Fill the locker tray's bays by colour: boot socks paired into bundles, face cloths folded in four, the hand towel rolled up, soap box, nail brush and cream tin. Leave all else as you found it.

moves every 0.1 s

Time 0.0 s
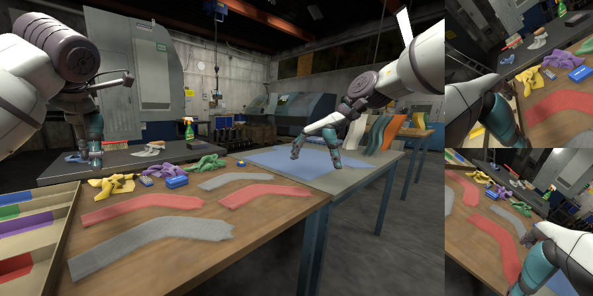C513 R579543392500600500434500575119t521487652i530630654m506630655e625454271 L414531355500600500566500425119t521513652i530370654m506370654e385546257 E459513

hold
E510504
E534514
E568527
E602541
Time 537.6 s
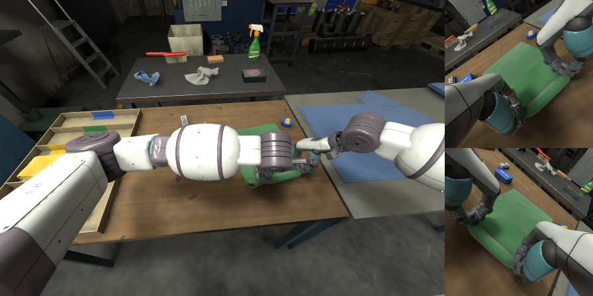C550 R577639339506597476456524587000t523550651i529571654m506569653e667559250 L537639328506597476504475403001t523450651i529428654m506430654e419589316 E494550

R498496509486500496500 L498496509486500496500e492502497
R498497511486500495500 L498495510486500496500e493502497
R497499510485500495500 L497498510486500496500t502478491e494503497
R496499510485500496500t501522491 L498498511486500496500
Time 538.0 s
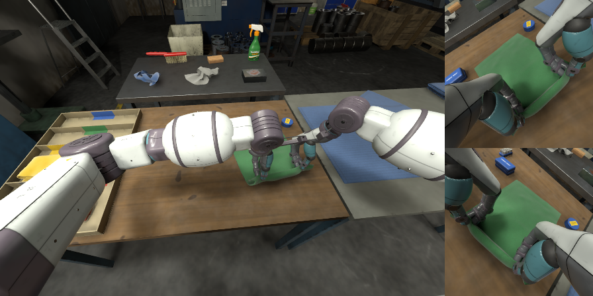C551 R576638342511590458458543580000t523550651i529570654m506569653e661570260 L536637331511590457502457410001t523450652i529428654m506430653e417590315 E494550

R497501509486500496500m500494498 L497500510486500496500m500507497
R497503509486500495500 L497501510486500496500
R497504510486500495500 L497503510486500496500
R496505512486500496500i500482493 L497506511486500496500m500507497
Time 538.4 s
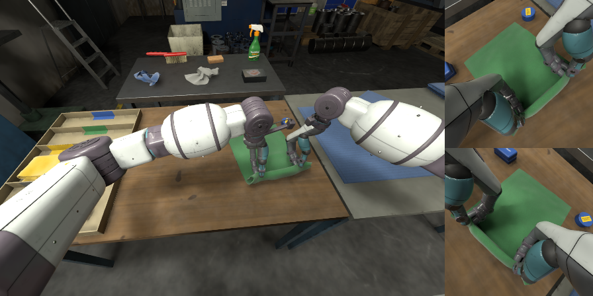C550 R575638345515579441460560570000t523550652i529570654m506568653e653579272 L535638335515579440500440420001t523451652i529429654m506430653e416592314 E494550

R497508512486500496500 L496510512486499496500
R497510512486499495500 L496511512486499496500
R497512511487499495500m501494497 L496511510487500496500
R497510510489500496500t501523490 L497509509490500497500m501507497
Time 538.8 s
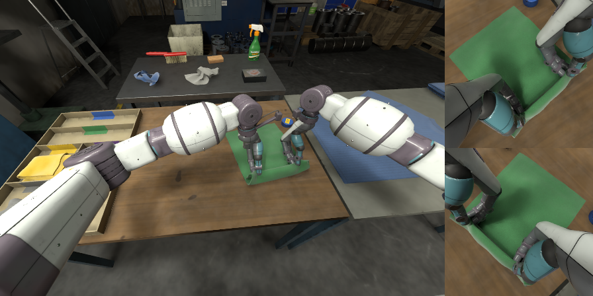C551 R574642349519566427464574557000t524549652i529570654m506568653e644585283 L534641338519565427496426433001t523451652i529429654m506431653e417595312 E494550

R498508507492500498500 L498507507493500498500
Rm500494498 L499504504496500499500
R500502501
hold
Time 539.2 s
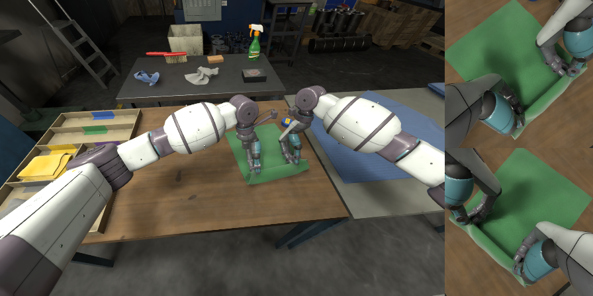C550 R574643351520561424464577553000t524549652i529570654m506567653e640588287 L534643340520561423495422437001t523451652i529429654m506431653e419597312 E494550

R500501500500500499500 Li500518493
Rt501524490
L500500500
hold
R500499501i500482493 L500500502
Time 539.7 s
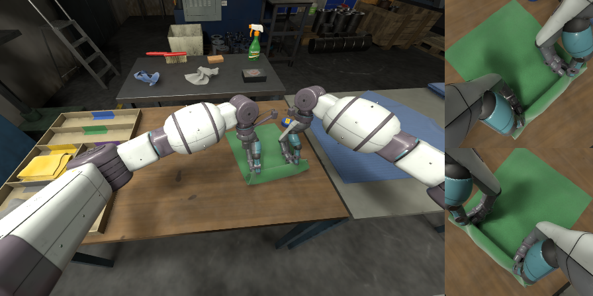C551 R574643351520561424465577553000t524549652i529570654m506567653e639588288 L534642340520561423495423437001t523451652i528429654m506431653e419597312 E494550

R500498504 L499499505
R499497507499500500500 L497499508499499499500m500507497e499495502
R498496510498500500500 L496498510498499499500
R496497512497500499500e491497513 L495499512498499499500t502476490
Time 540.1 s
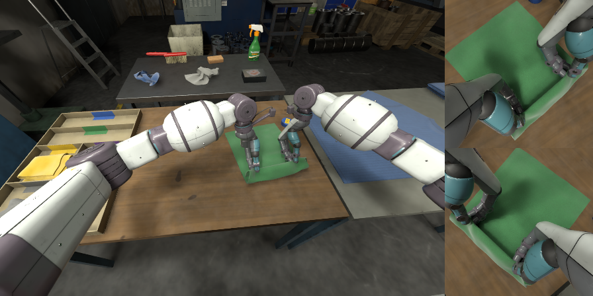C550 R574642353520560423465578552000t524549652i530569654m506567653e638588290 L533642343521560423495422438001t523451652i528429654m506431653e418596312 E494550

R496499512e491495514 L496500513498500499500
R496502512498499499500e492494513 L496502513
R497503512e492494512 L497503513499500500500
R497505511499500500500e493497510 L498505511499500500500
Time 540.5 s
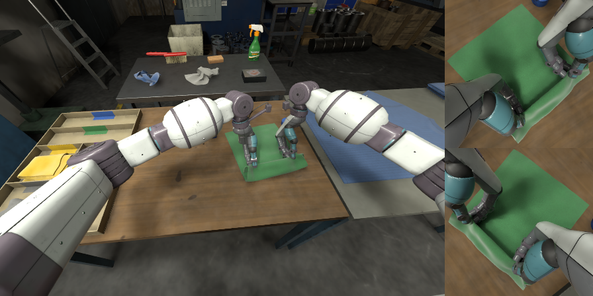C551 R572642358522558421465580549000t524549652i530569654m506567653e634586295 L531643348521558421495420440000t522451652i528429654m506431653e420595313 E494550

R498504510 L499504509
R499503506 L499504506
Li501518493
hold
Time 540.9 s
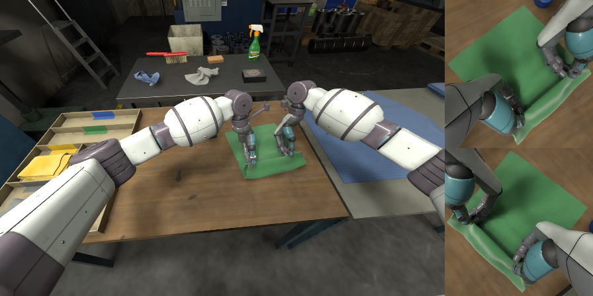C550 R572643361521558421465580549000t524549652i530569654m506567653e632585298 L531643350521558421494420440000t522451652i528429654m506433653e421594314 E494550

hold
R500501501
Lm500505497
R500501500t501523491i499483493 L499501500t501477491
R501499498t499514495i499490496m500498499 L500500498t500486495i500511496m500501499
R502498496t498501499i500499499m500504501 L500498496t499499499i500502499m500496500
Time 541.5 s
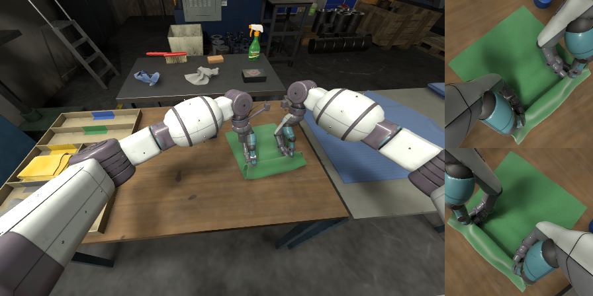C550 R572643360521558421465580549000t524549652i530570654m506568653e633585297 L531643350521558421495420440001t523452652i530429654m506432653e421594314 E494550

R502497495t498491501i500507500m500509502 L500497494t498509501i500494500m500491501
R502496496t497494501i500503500m500505501 L500497493t498506501i500497500m500495501
R502495496500500501500t498491501i500506500m500508501 L501496493t498509501i500494501m500492502
R502496496t499492501i500507501m500510501 L501497495t500508500i500494500m500489501
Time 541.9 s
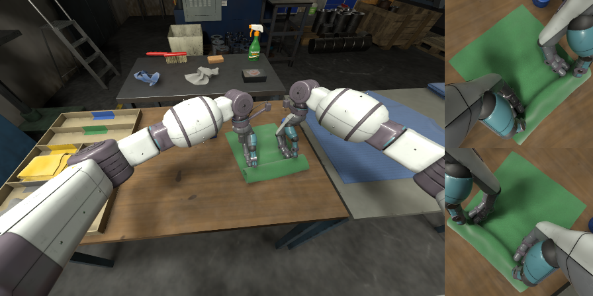C550 R572641358521558421465580549015t521540653i530575654m506576654e634585296 L531641347521558421495420440016t521461653i530424655m506424654e420595313 E494550

Rt500493500i500507500 L501498497i500494500m500488501
R501500500500500500500m500507500 L500500499500500500500
R500501501 Lm500492501
hold
hold
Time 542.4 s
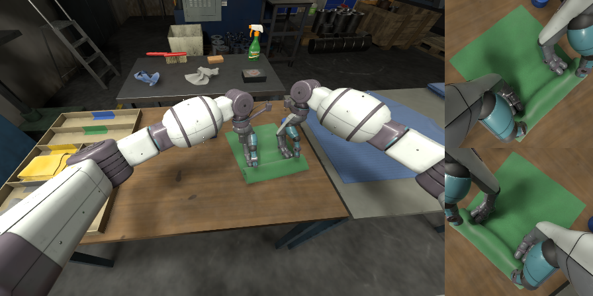C550 R573641358521558422465579550026t521535653i530581654m506581653e635584295 L531641347521558422495421439026t522465653i530419654m506419653e419594313 E494550

Lm499494502
hold
R499499504m500504502 L500501504
R499497508 L498500507
R498496512 L497497510m500494502
R497495513 L496494511m500495502
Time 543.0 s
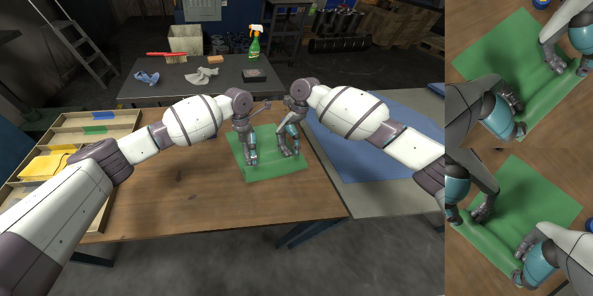C550 R572640360521558421465579550027t521535653i530581654m506584655e633584297 L531640349521558422495420440027t522465653i530419654m506417655e420594314 E494550

R497494511e494495509 L497492510
R499492507501500500500t500498500i500502500m500499499e499490506 L498492508t500502500i500498500m500497500
R501491501506500501500e510489495 L500491503505500501500m500502499
R502490496512500503500e521490483 L501490498512500503500i500498500
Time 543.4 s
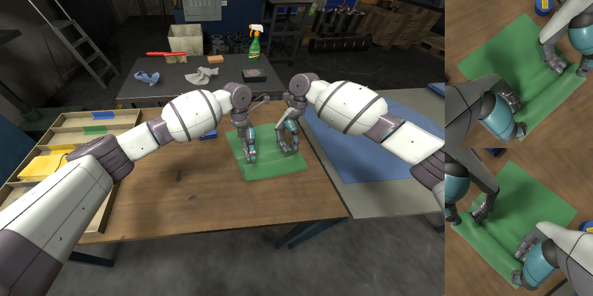C551 R572637363521560423465578552029t521533653i530583654m506584655e633581298 L530637352521560423495422438031t521467653i530417654m506413656e420591315 E494550

R502488492517500505500t500497500i500503500m500502500 L501488493517500505500t500503500i500497500m500502499
R502487490518501505500t500498500i500501500m500501500 L502487490518500505500i500498500
R503488489518501505500t500496500i500504500m500504500 L503488489518500505500t500504500i500496500m500498499
R503489488517500505500t500499500i500501500m500501500 L504490488517500505500t500502500i500498500m500499500
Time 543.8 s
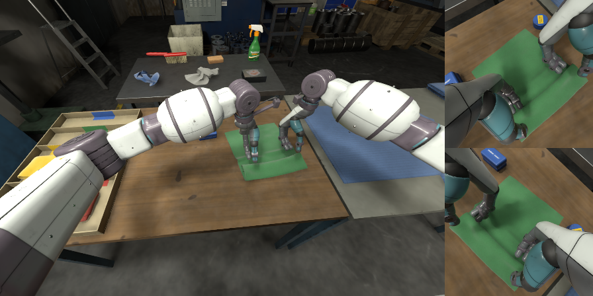C550 R572633361516578440461561569034t521531653i530585654m506586654e645577288 L530633350517578439500439421035t521470653i530414654m506414654e415587316 E494550

R504491488517500505500t500496500i500504500m500504500 L505491488517500505500t500504500i500496500m500496500e496488505
R504494487517500506500t501499500i500501500m500501500 L504494487517501505500t500502500i500499500m500498500e497489504
R504497488518501506500t501496500i500504500m500503500 L503496488517501505500t500503500i500497500m500497500e499491504
R503498488518500505500i500502500 L502498490517500505500e501493503
